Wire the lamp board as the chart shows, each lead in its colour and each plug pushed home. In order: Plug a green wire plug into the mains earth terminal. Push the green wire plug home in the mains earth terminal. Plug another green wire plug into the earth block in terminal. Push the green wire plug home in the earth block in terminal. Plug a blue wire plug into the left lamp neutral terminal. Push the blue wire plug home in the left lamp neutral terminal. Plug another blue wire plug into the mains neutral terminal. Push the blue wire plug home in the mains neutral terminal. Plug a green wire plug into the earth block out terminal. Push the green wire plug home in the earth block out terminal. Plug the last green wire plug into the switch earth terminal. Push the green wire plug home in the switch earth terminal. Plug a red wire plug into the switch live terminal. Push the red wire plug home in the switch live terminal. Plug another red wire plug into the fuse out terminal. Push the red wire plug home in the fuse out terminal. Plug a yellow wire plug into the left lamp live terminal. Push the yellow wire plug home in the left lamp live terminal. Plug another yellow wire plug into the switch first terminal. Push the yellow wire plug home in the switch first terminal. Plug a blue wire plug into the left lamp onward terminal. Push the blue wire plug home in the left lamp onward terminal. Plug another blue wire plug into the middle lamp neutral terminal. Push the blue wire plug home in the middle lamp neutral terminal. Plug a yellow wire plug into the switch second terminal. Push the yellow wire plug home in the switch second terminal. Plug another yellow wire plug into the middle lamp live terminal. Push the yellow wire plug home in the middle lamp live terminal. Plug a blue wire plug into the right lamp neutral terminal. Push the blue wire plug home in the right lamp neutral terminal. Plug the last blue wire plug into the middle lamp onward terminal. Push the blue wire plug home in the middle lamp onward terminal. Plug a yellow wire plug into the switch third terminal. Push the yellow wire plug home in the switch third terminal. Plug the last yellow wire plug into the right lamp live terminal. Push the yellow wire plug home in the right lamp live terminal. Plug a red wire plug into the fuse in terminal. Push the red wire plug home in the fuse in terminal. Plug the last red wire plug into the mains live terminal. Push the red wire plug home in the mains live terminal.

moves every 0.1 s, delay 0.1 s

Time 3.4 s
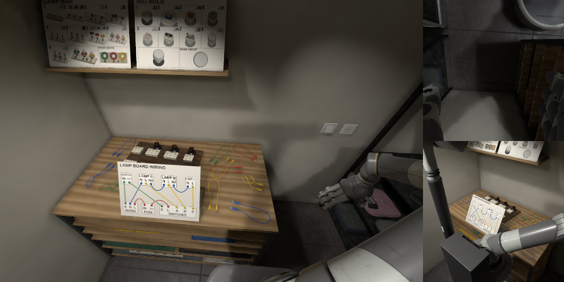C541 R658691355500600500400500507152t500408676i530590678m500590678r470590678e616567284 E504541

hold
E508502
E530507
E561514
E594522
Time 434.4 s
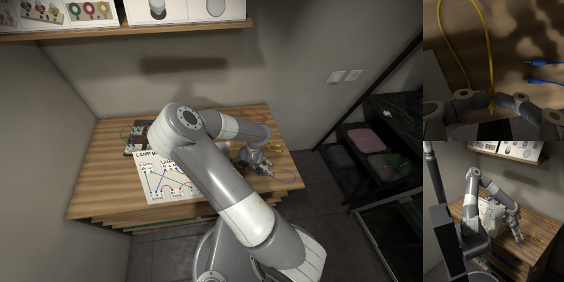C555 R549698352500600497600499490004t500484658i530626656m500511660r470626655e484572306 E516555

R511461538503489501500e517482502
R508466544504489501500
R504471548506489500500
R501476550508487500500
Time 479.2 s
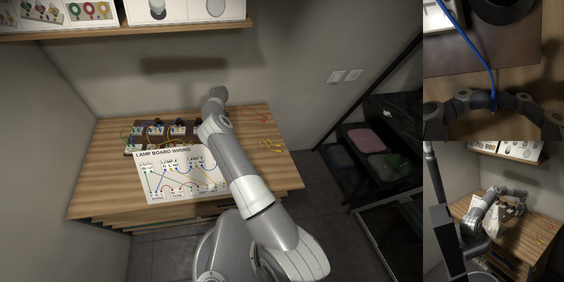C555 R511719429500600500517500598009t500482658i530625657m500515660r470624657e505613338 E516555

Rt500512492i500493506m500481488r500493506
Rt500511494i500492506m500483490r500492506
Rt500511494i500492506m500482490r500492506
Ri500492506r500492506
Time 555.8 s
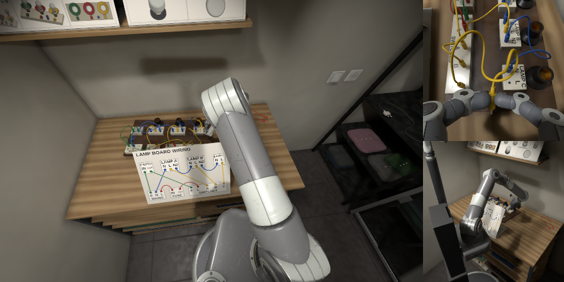C555 R491690405439579503505500600003t500484657i530628653m500511660r470624658e509573327 E516555

R479503519503498530500
R480515517503499525500
R482524515502499518500e518549522
R487528509501500511500e508541514
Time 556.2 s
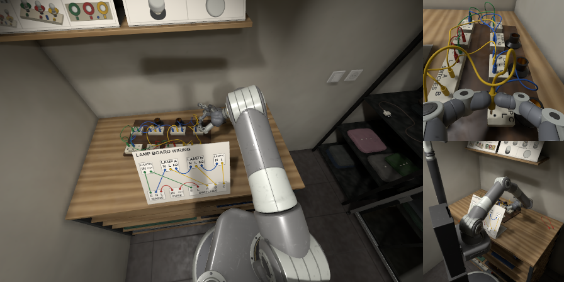C555 R480694414413549502501498600003t500484657i530628653m500511660r470624658e527592342 E516555

R495526503
R500514500
R501505499
hold
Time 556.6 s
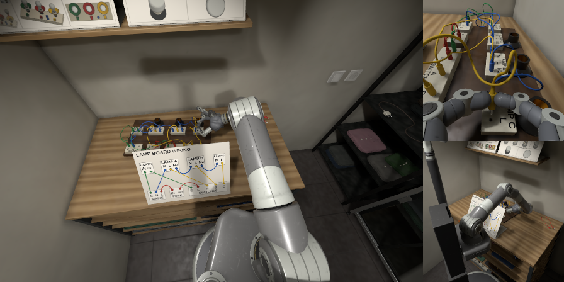C555 R478701415411545503502497600003t500484657i530628653m500511660r470624658e528600344 E516555

hold
hold
R503501500500500502500
R506504500500500503500
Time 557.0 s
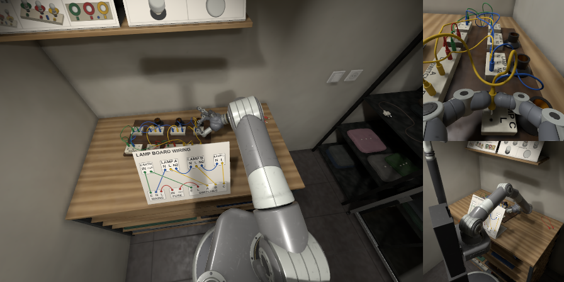C555 R478701415411545503502497600003t500484657i530628653m500511660r470624658e528599344 E516555

R504506500
R500505500500499501500
R499503500
hold
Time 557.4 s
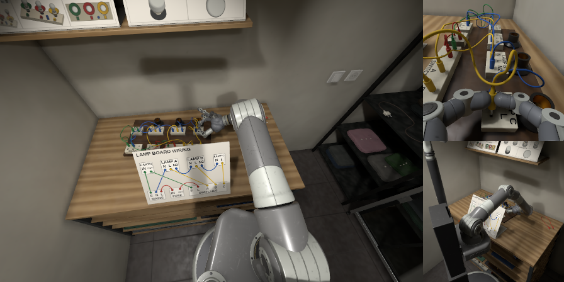C555 R480703415410542503501497600003t500485657i530628653m500511660r470624658e530603345 E516555

hold
R501502499
R502501499
hold
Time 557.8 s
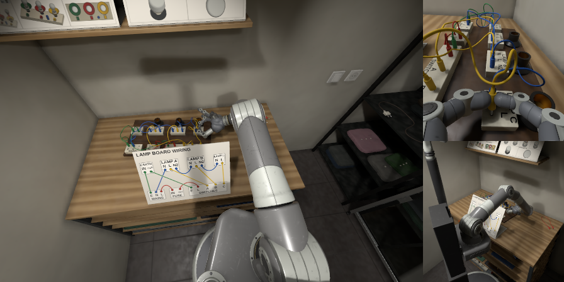C555 R480703415410543503502497600003t500485657i530628653m500511660r470624658e530603345 E516555

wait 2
R501502500
R503503500500500499500
R504503500500501495500
R505503500499501492500
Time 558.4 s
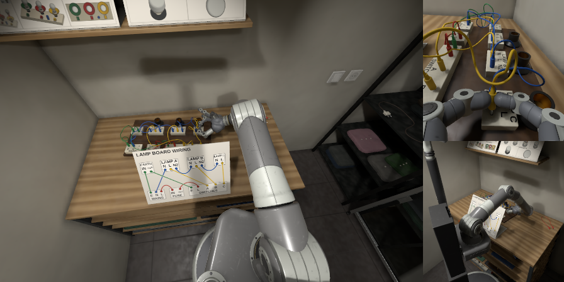C555 R480703415410543503501497600003t500485657i530628653m500511660r470624658e531603345 E516555

R506503500499500490500
R508503501499500489500
R507502501499501489500
R505502501499500489500
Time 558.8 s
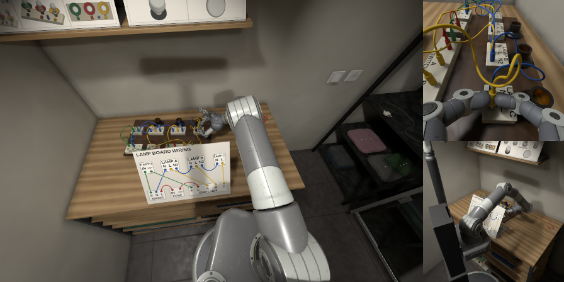C555 R482704415416554503502498600004t500484658i530628653m500512660r470624658e526598343 E516555

R504502501499500489500
R503502501500500490500
R502502500500500493500
R501502499
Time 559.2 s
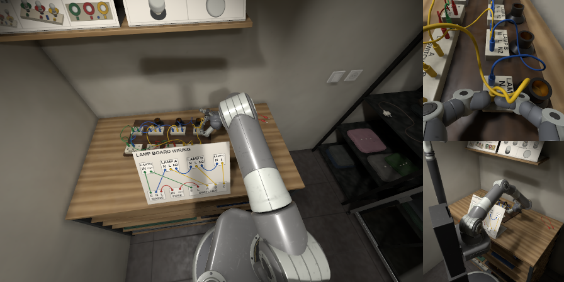C555 R484705415425567502502499600004t500484658i530628653m500512660r470624658e520594340 E516555

R502503500
R502504500e497504500
hold
hold
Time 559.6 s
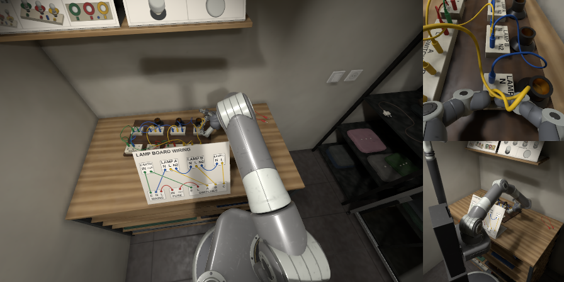C555 R484705415427568502502499600004t500484658i530628653m500512660r470624658e519594340 E516555

hold
hold
Rt500504497m500493496r500501499
R500501500t500499500m500499500r500501500
Rt500498500m500501500
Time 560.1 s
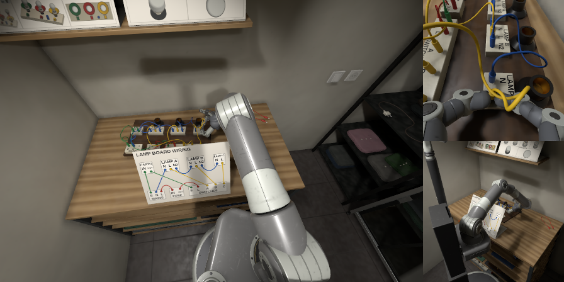C555 R485706415427568502502499600004t500484658i530628653m500512660r470624657e519594340 E516555

Rt500497500m500503500r500499501
Rt500497500m500504500r500499501
Rt500499500i500499501m500504500
Ri500498502
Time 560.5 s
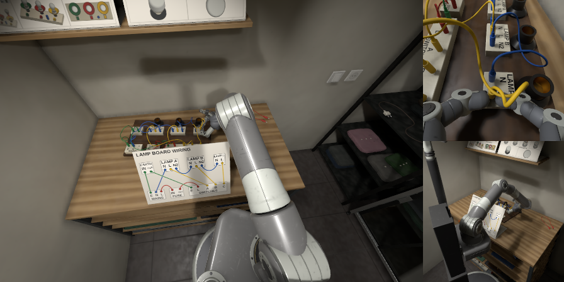C555 R485706415427568502502499600010t500481658i530628653m500514660r470624658e519594340 E516555

Ri500497503r500501499
R499496500500500502500
R497489500500500506500i500498502
R497486500500500509500
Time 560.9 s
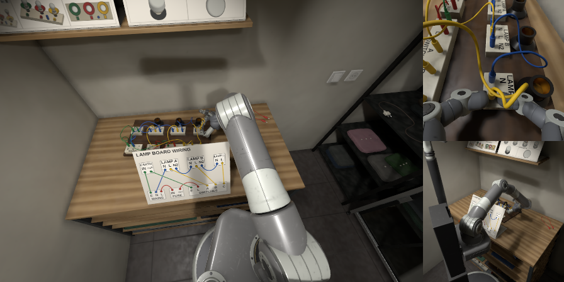C555 R485705415426568502502499600011t500481657i530626656m500516660r470624657e519594340 E516555

R498488500500500509500
R498492500500500507500
hold
R500499500
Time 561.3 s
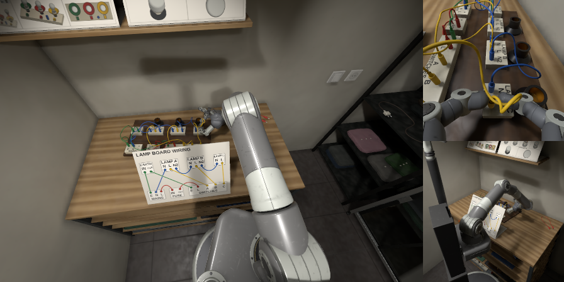C555 R483700415419558502502499600011t500481657i530625657m500516660r470625657e524593341 E516555

hold
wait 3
Rt500505500m500495500
R501500499
R501502499m500495500
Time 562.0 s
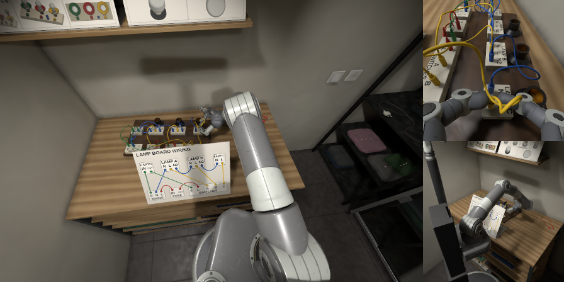C555 R483700415418558502502499600008t500483658i530625657m500514660r470625657e524594341 E516555

R501504499t500504500m500495500
R500505500t500504500m500495500
R500504500m500499500
R500507499t500504498i500498501m500492496r500497502
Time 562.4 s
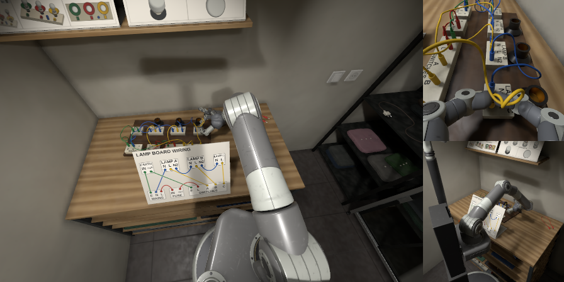C555 R483701415418558502502499600001t500486658i530625657m500510661r470625657e524594342 E516555

R499509499t500508494i500495505m500484490r500493506
R500509500t500512492i500492506m500478485r500493506
R499509502i500492506m500478486r500492506
R500508501i500492506r500492506
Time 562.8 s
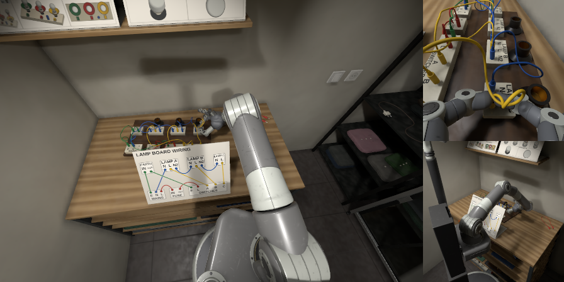C555 R483702415418557502502499600000t500487657i530619662m500510660r470619662e524595342 E516555

R500509501i500492506r500492506
Ri500492505r500492505
Ri500492505r500492505
Ri500492505r500492505
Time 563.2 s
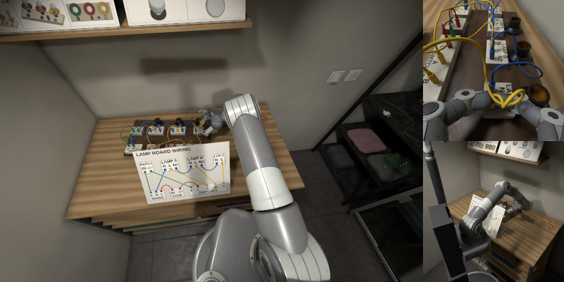C555 R483702416418557502502499600000t500486657i530609669m500510660r470609669e524596343 E516555

Ri500492505r500492505
Rt500512494i500493504m500479487r500493504
R500505500t500504502i500502499m500490498r500502499
R501500500t500481515i500515490m500517513r500515491
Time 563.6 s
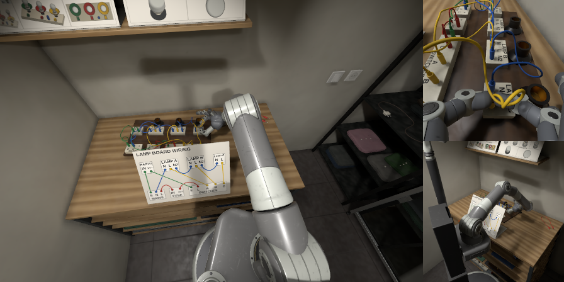C555 R483702416418557503502499600000t500486657i530600674m500510660r470600674e524596343 E516555

R509495500500499499500t500467518i500519488m500534515r500522485
R517492499500499498500t500459516i500517488m500539513r500518486
R525486498501500496500t500471507i500512491m500530507r500511491e502485496
R529481496500500493500t500485502m500515503r500508493
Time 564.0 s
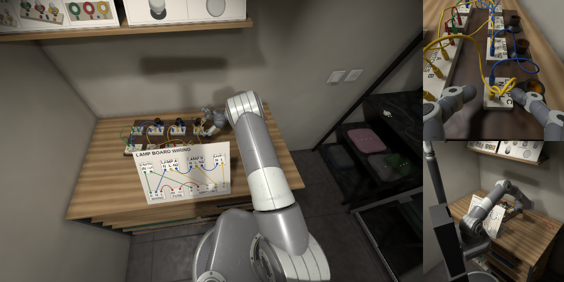C555 R490698414421561502502499600071t500451677i530621660m500546677r470619662e526591341 E516555

R530470497499500486500r500505496
R532461499499500480500m500501500r500503497
R532454502500500478500
R533453506500501480500e485471481
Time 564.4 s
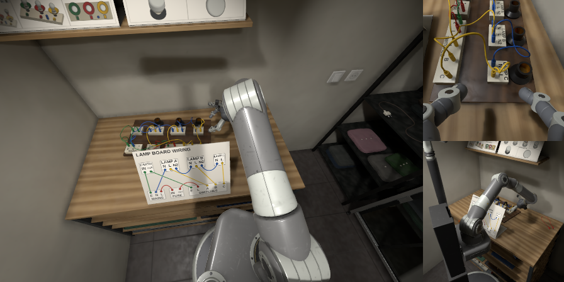C555 R505683414439579503503498600081t500446676i530625657m500551678r470624658e521575333 E516555

R536456511500502485500e494481488
R539462514500502490500e505489495
R546472516500503491500
R551484518500504491500
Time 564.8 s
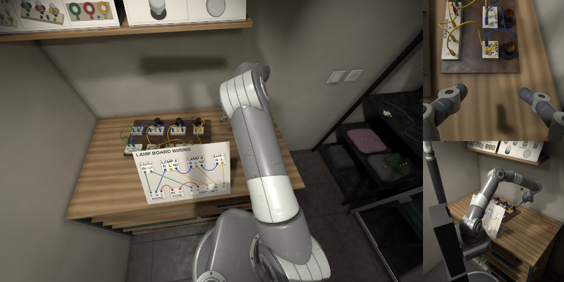C555 R520668419452588505506497600081t500446676i530625657m500551678r470625657e521569330 E516555

R552494519500505491500
R552501519501505490500
R552505518501505490500e513517513
R552508517500505490500e513522514
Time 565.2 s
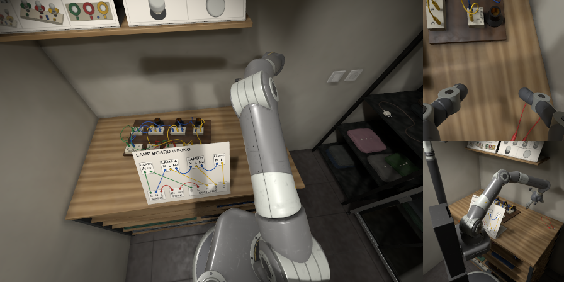C555 R543666427466594509513496599081t500446676i530625657m500551678r470625657e528573333 E516555

R552511518500506489500
R552513519501506489500
R550517519501505490500
R548523518500505490500
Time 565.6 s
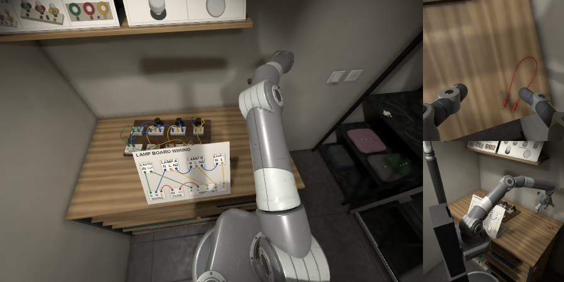C555 R569672437484598510521493598081t500446676i530625657m500551678r470625657e539587342 E516555

R542533517500505490500
R534541515501505491500
R526547511501505492500
R519548508501504494500
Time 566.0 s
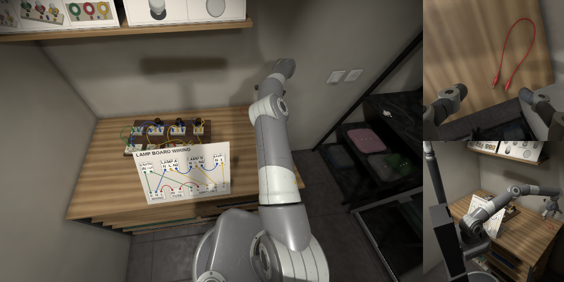C555 R585689443498600509527492596081t500446676i530625657m500551678r470625657e548604347 E516555

R512543505501502496500
R506533502
R501518501
hold
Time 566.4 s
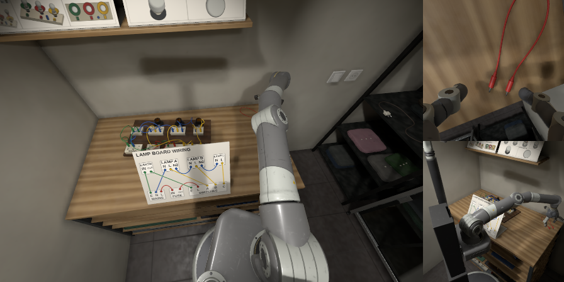C555 R589704444501600509529491595081t500446676i530625657m500551678r470625657e552613347 E516555

hold
hold
R500500500
hold
R500505501500498500500t500508495m500492494
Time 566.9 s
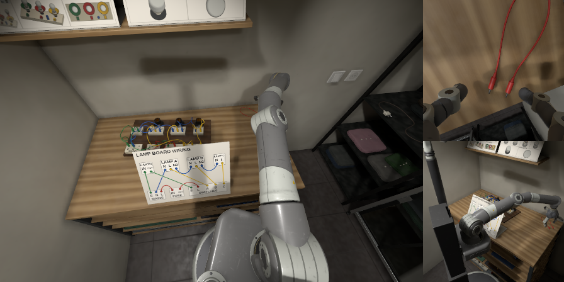C555 R589704444501599510529490595081t500446676i530625657m500551678r470625657e551613348 E516555

R501516503500495500500t500512490m500488489
R501525503500493500500t500512488m500487486
R501527503500493500500t500513485m500488487
R499524503500495500500t500510489m500489492
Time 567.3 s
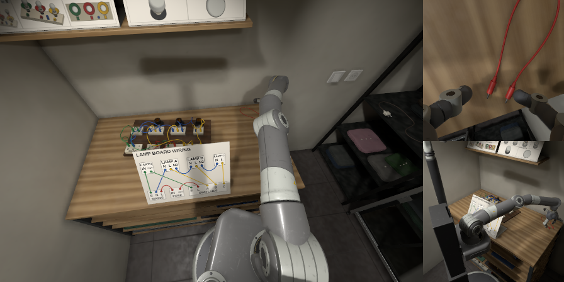C555 R589712445501600510521490597055t500458667i530625657m500537666r470625657e556622347 E516555

R500521502t500507493m500490496
R500514501t500504498m500494499
R500506500t500502500m500495500
Rt500503501m500495500
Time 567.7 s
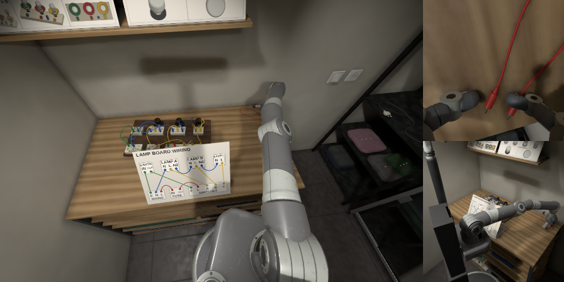C555 R589719446501600510518491598035t500468656i530625657m500527660r470625657e560628346 E516555

R500500501t500505502
Rt500503501m500499499
Rt500504500i500497502m500497498r500497503
Rt500506498i500493506m500492496r500493506
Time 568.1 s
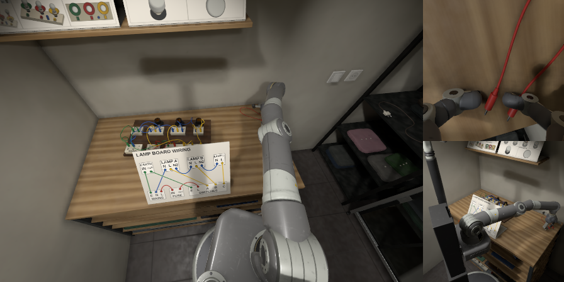C555 R589719446500600510518490598027t500472657i530625657m500523660r470625657e561629347 E516555

Rt500507498i500493506m500490496r500493506
Rt500507498i500492506m500491497r500492506
Rt500508498i500492506m500491497r500492506
Rt500510497i500492506m500488495r500492506
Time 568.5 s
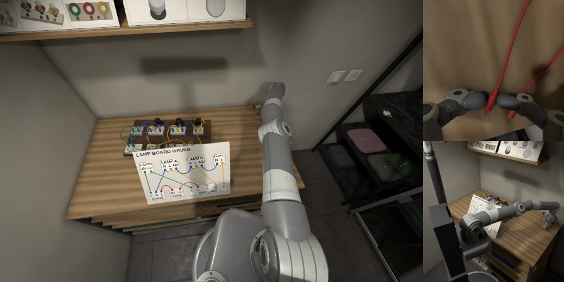C555 R589719446500600510518490598013t500478656i530617663m500514656r470618663e561629346 E516555

Rt500511496i500492505m500487494r500492505
Rt500511496i500492505m500487495r500492505
Rt500512495i500492505m500486494r500492505
Rt500512494i500492505m500485493r500492505
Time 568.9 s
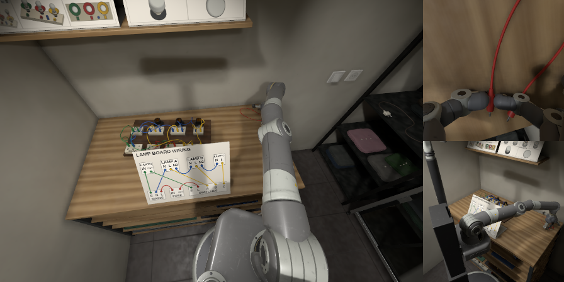C555 R589719446500599510518490598005t500482657i530606671m500510656r470607670e561629347 E516555

Rt500513494i500493504m500484492r500493504
Rt500513493i500496502m500483491r500496502
hold
Ri500512493r500512493
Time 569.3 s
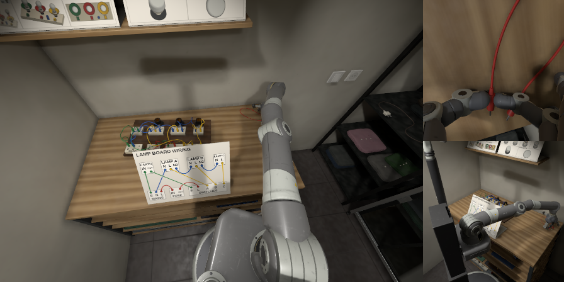C555 R589719446500599510518490598004t500483658i530600675m500510658r470601674e561628347 E516555

hold
Ri500512492r500512492
Ri500512492r500511491
Ri500511491r500511491
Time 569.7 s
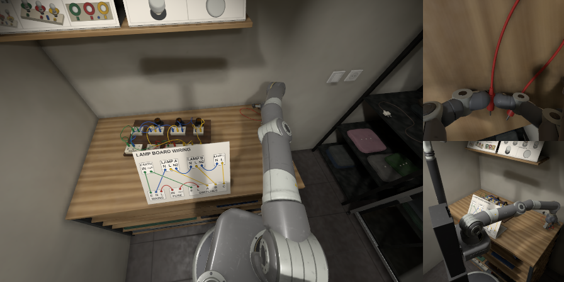C555 R589719446500599510518490598004t500483658i530611668m500510658r470611668e561628347 E516555

hold
Ri500505496r500504497
hold
hold
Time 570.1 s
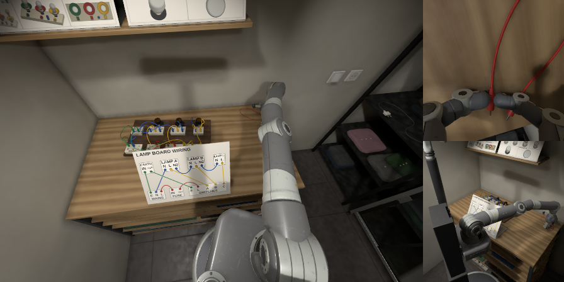C555 R589719446500599510518490598004t500483658i530622659m500510658r470622659e561628347 E516555

hold
R500491498t500509495i500501500m500488494r500502499
R498479496500501500500e478474505
R492470492500503502500i500502498r500503498e471465503
R488469487500507503500m500488493r500502498e468460501
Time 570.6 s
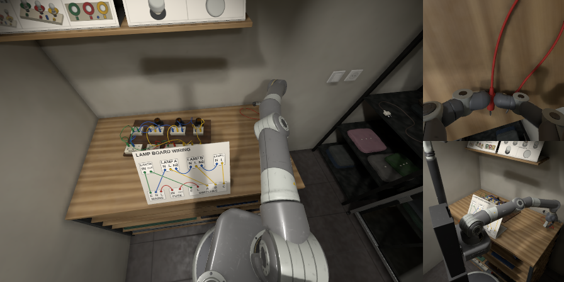C555 R588713445500599510519490598004t500483658i530623658m500510658r470623658e556622347 E516555

R485465481500511505500e465455498
R482462476499514506500e465452492
R480459474499517507500
R478458473500519508500
